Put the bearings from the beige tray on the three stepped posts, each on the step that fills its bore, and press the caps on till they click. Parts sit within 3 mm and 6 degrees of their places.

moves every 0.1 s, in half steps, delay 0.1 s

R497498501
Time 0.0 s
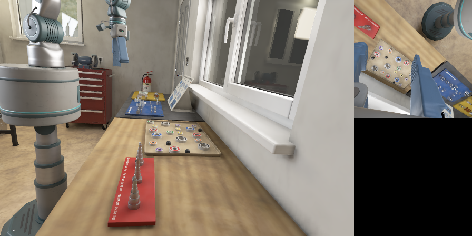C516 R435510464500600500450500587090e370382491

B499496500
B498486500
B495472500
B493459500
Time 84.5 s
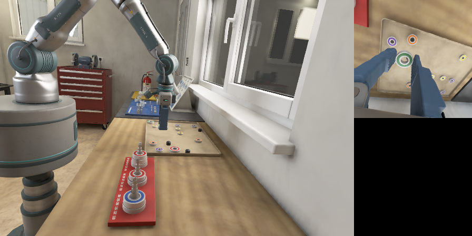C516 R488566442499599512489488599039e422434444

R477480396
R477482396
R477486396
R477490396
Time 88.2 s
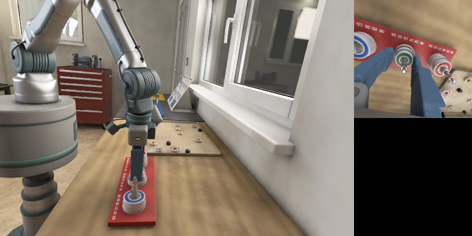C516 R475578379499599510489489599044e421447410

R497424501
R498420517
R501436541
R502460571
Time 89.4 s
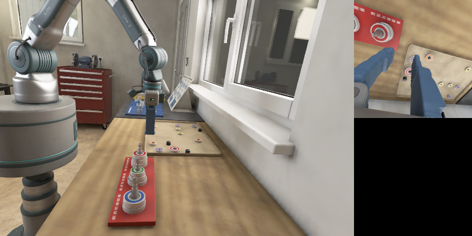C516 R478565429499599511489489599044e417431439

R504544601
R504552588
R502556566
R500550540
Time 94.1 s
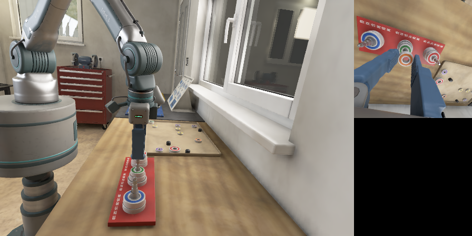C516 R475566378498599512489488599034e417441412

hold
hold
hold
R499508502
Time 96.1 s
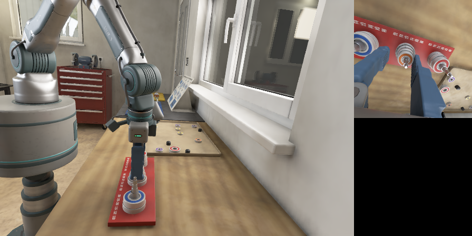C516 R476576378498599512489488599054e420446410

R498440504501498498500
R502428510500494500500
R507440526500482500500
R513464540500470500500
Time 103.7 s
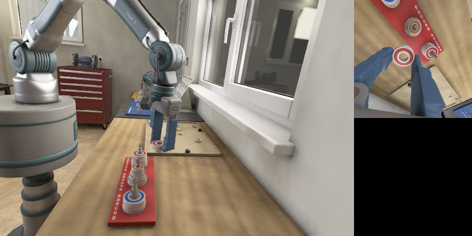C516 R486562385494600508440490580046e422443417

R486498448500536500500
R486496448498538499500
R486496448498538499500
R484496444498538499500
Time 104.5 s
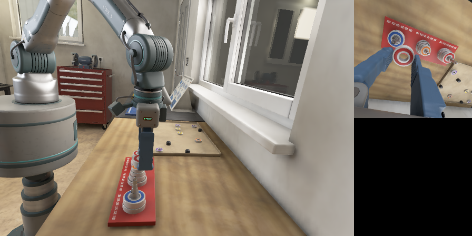C516 R481563360499600510487490599046e419449403

R491512478
R495506493
hold
hold
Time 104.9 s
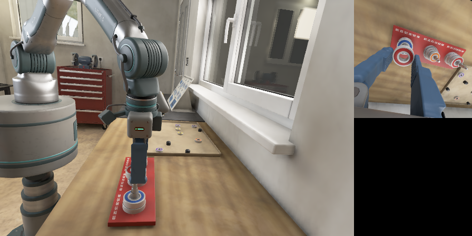C516 R480565355499600509488491599046e419451401

hold
R497512501
R496530503
R496544503
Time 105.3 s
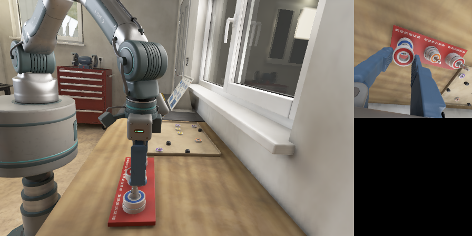C516 R480569355499600509488491599046e420453401

R497546501
R497538501
R497524501
R497516501
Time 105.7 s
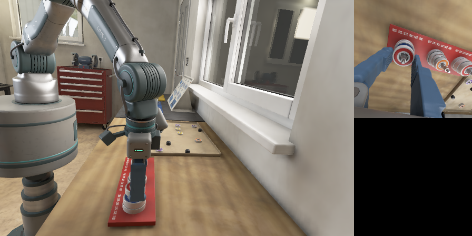C516 R480577355499600509488491599046e422457399

R497514501
R497508501
hold
hold
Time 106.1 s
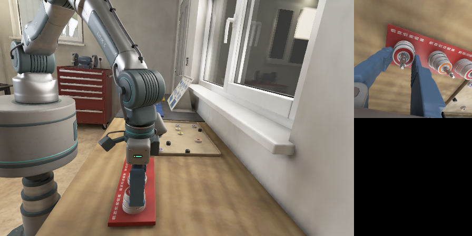C516 R480580355499600509488491599046e422458399

R499500502502500501514
R499500502502500501505
hold
hold
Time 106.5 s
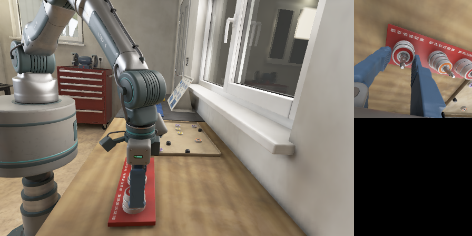C516 R480580355498600509488490599051e423459399

R496496500
R496484500
R497466501
R497440501
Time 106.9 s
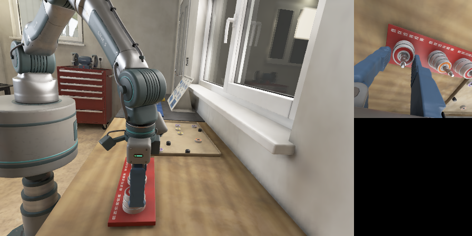C516 R480577355498600510488490599051e422457399

R498424504
R504428518
R515446537500498500500
R528468564500496500500
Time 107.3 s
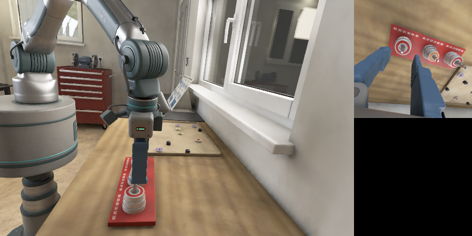C516 R481563359499600509488490599051e419449404

R537486586500494500500
R540494597500492500500
R542496598503490499500
R542496598503490499500
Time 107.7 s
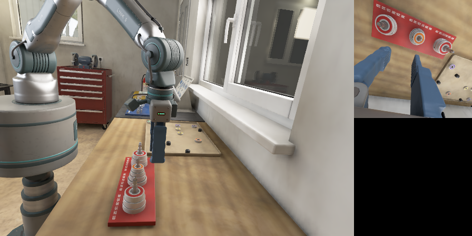C516 R490562378498600509482490598051e423446414

R542500598503492499500
R541502600503492499500
R539506599502490501500
R540510597500490500500
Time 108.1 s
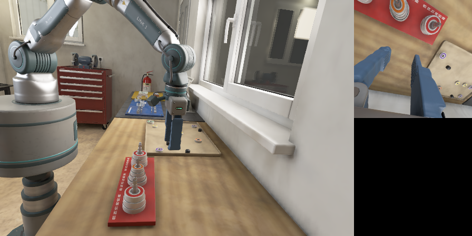C516 R500563400497599510476490596051e429446425

R541512595501490498500
R540512597503490499500
R540512597503490499500
R542514598503492499500
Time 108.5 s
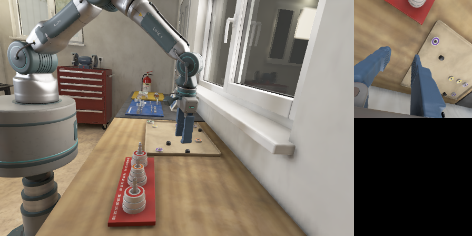C516 R509566421496599510468489594051e435450435

R542512598503492499500
R540514597501490498500
R540512597501490498500
R540514597503490499500
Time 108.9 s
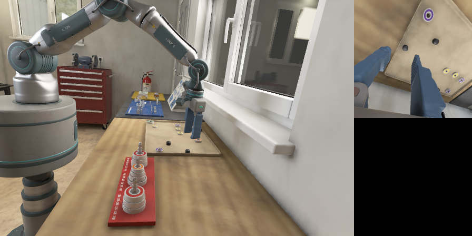C516 R519570442495599510462489592051e441456445

R540514597503490499500
R539516594503492499500
R537520591501494498500
R529530571500496500500
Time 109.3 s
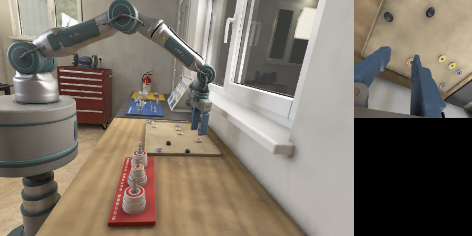C516 R528574462494599511456488589051e447466456

R519538550
R509534527
R502522510
R499508502
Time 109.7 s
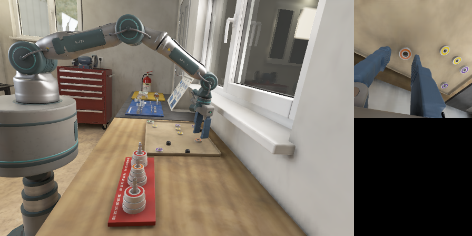C516 R531581469494599511456488589051e450474459

R497502501501500498500
hold
hold
hold
hold
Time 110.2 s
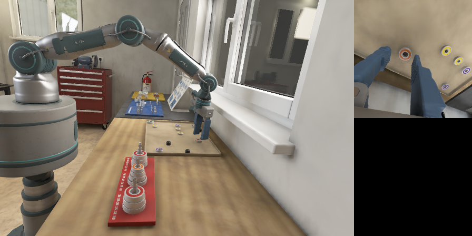C516 R531582469494599511456488589051e450474459

hold
R496506500500500500489
R496516500
R496524500
R497526501
R496522500
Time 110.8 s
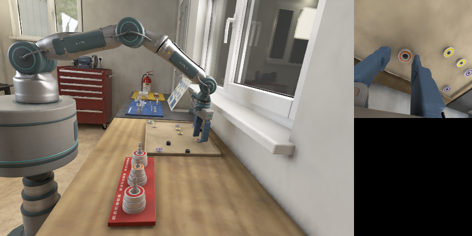C516 R531586469494599511456488589051e451478459

R497512501
R497502501
hold
hold
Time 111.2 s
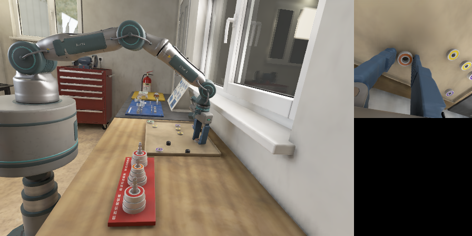C516 R531589469494599511456488589040e451479459

hold
hold
R497498501500500500460
hold
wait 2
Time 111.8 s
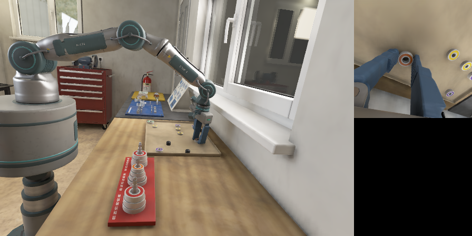C516 R531589469494599511456488589034e451479460

hold
hold
R496490500
R496476500
R494454495
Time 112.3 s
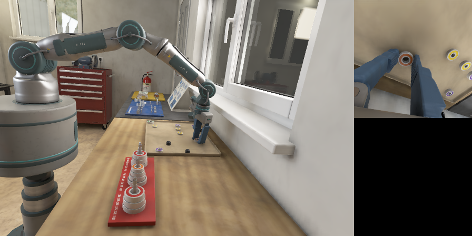C516 R531587469494599511456488589034e451477459

R490430484
R480428460500502500500
R467444433500506500500
R457464413500508500500
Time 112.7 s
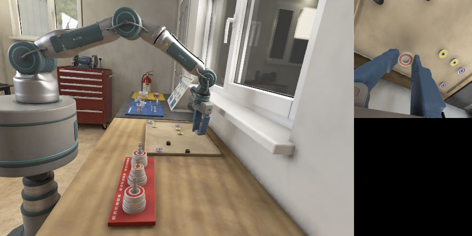C516 R527574461495599511457488590034e446465455

R455474405500508500500
R455478405499510502500
R455478405499510502500
R453478404499510502500
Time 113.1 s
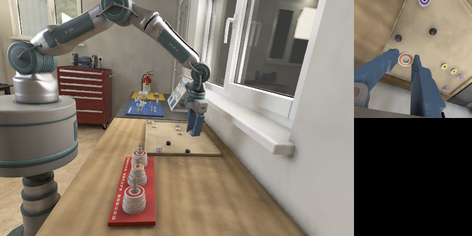C516 R518570440496599512464487592034e440456444

R453478404500508500500
R453480404498508499500
R453480404497510501500
R453480404499510502500
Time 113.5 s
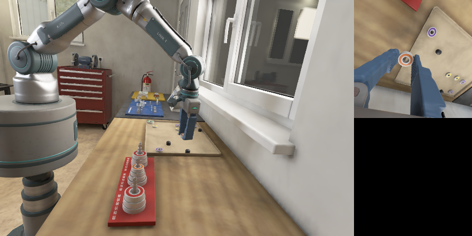C516 R508566419497599512470488595034e434449433

R455478405499510502500
R453480404499510502500
R453484404498510499500
R454488402498508499500
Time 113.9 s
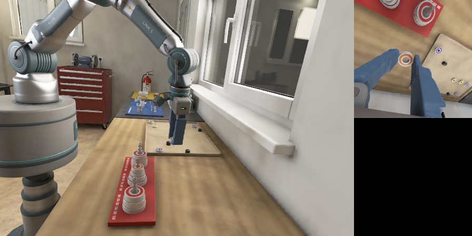C516 R498563398498599513478487597034e428446423

R454492402499508502500
R453494404499510502500
R453496404498510499500
R453496404498508499500
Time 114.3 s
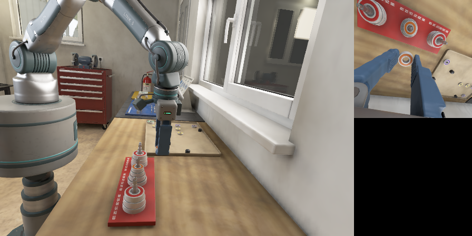C516 R489562376498599513484487598034e422447412

R453498404500508500500
R458500411499506502500
R464504425
R475508449
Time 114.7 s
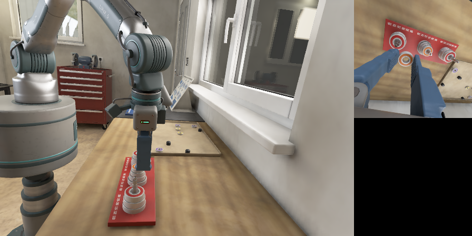C516 R480563357498599513488487598034e418451402

R482510473498500499500
R490508488
R495504497
hold
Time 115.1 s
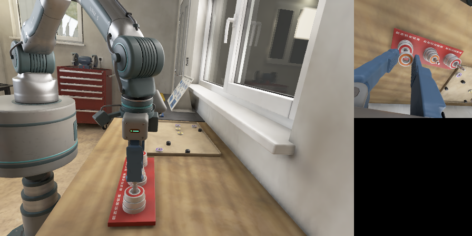C516 R478565353499599512488487599034e418452400

hold
hold
R497508501
R497520501
R499532502
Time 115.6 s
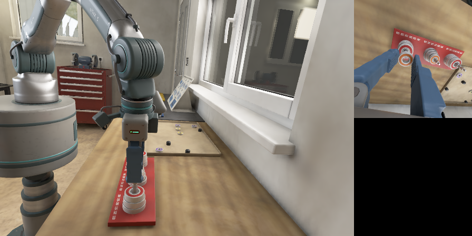C516 R478567353499599512488487599034e419453399

R499534502
R497528501
R497518501
R497514501
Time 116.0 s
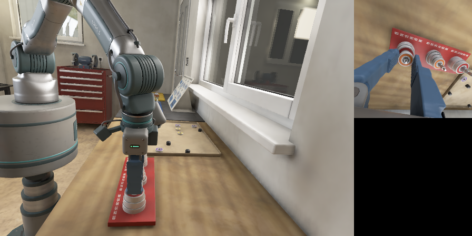C516 R478574353499599512488487599034e420457398

R497512501
R497506501
hold
hold
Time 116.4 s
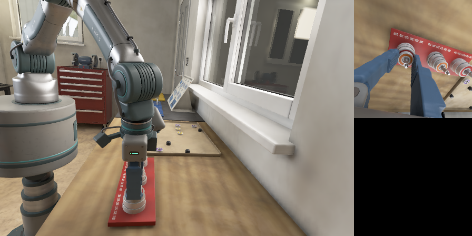C516 R478576353499599512488488599034e421458397

R497498501500500500514
R497498501500500500505
hold
hold
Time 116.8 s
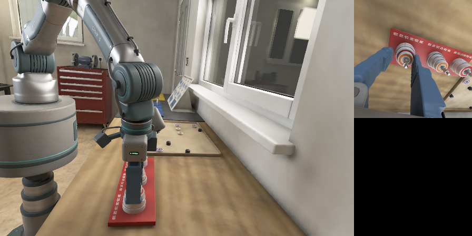C516 R478576353498599512488487599047e421458397

hold
hold
R497490501
R497474501
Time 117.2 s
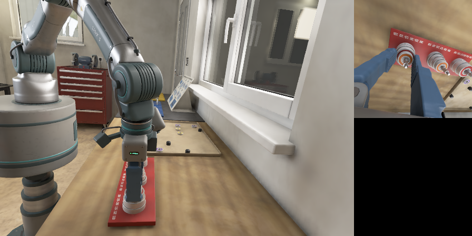C516 R478576353498599512488487599039e421458397

R499454502
R498434504
R502436523
R507454556
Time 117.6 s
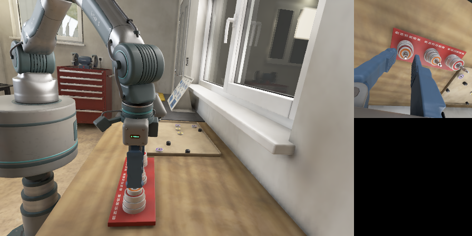C516 R478564355499599512488488599039e418451401

R514476586
R518488601
R517494608
R516496609
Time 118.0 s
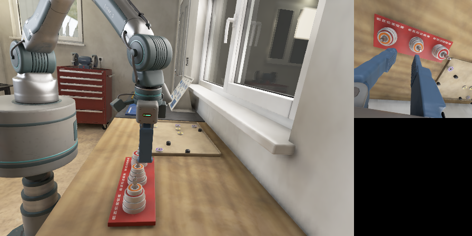C516 R482561375499599512488488599039e419443412

R516496609
R518496610
R518498610
R518498608
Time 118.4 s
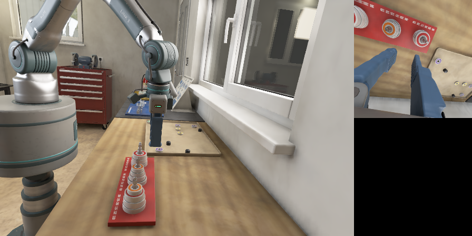C516 R487561399499599512488488599039e420438424

R517500608
R516500609503500499500
R516502609
R518506608
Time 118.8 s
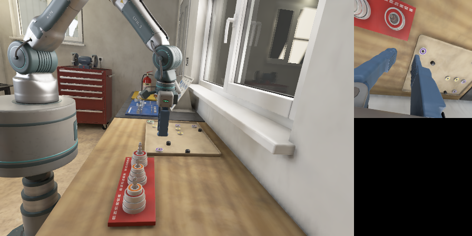C516 R491562423499599512488488599039e423436436

R518510608
R517510608
R516510609
R516510609503500499500
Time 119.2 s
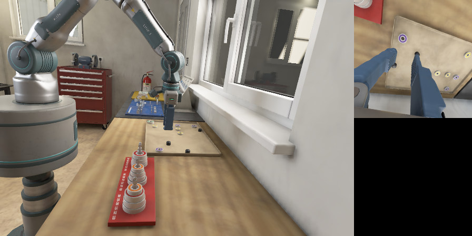C516 R495565446498599512488488599039e426437447

R518510608
R518510608
R517510608
R517510608
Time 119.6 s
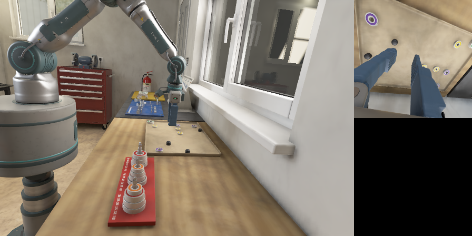C516 R499568470499599513488487599039e429440459

R517510608
R517510608502500501500
R517510608
R518510608503500499500
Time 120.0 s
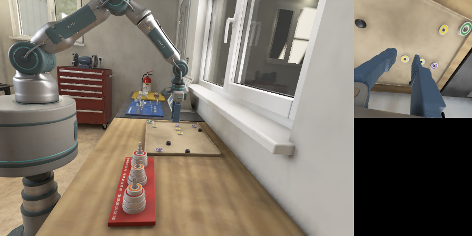C516 R504571493498599513489487599039e433446471

R516512609
R517512608
R515520593
R511534571
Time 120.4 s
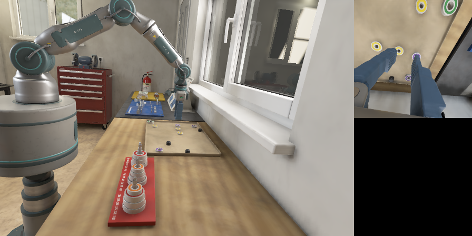C516 R508574515498599513489487598039e436455483

R505538543
R501530521
R500516504
hold
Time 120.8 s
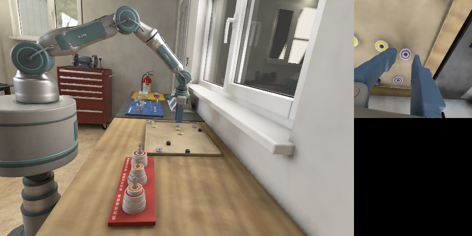C516 R509581522498599513489487598039e438461487

R498498499
hold
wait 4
R498508499500500500503
R497518501500500500503
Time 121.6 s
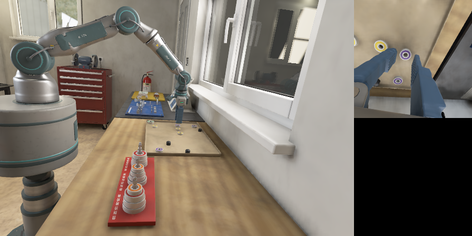C516 R509582522498599514488486598039e438461487

R499526502500500500503
R499528502500500500497
R497522501
R496514500
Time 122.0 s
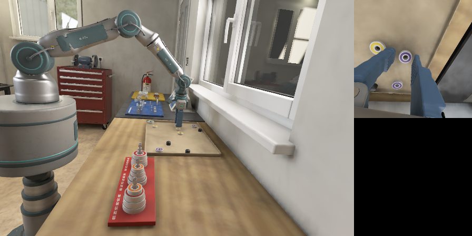C516 R509588522498599514489486598038e440465488

hold
hold
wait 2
R498500499500500500463
hold
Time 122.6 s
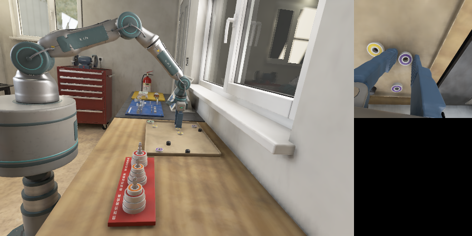C516 R509589522498599513488487598037e440465488

hold
hold
hold
hold
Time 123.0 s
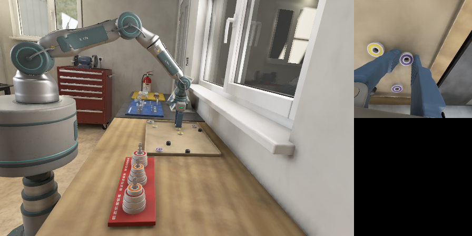C516 R509589522498599513488486598030e440465488

R497490501
R497476501
R495452493
R492430476
R488428449
